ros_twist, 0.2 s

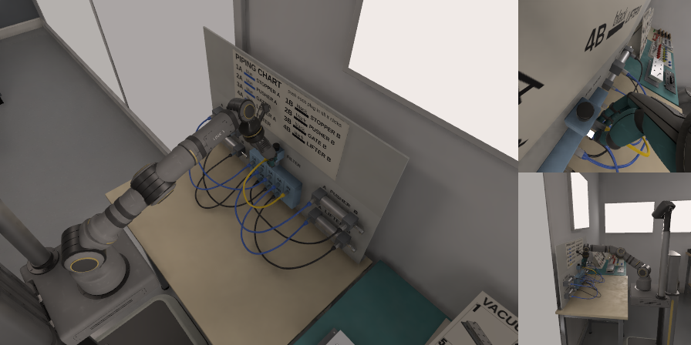R 645 -67 229, 32 30 -90, -3 -94 -33, 12, tips 9 28 104, 17 53 107, 3 53 106. Base. Camera 107 -642 1058, 43 50 -75, 76 -65 1

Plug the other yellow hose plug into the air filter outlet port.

twist: {linear: {x: -0.004, y: 0.004, z: 0.003}, angular: {x: -0.15, y: 0.00, z: 0.06}}
gripper: {position: 0.021}
thumb: {thumb_x: 0.007, thumb_y: -0.026, thumb_z: 0.003}
index: {index_x: 0.000, index_y: 0.024, index_z: -0.002}
middle: {middle_x: 0.000, middle_y: 0.023, middle_z: -0.002}
cmd_vel: {linear: {x: 0.000, y: 0.000}, angular: {z: 0.00}}
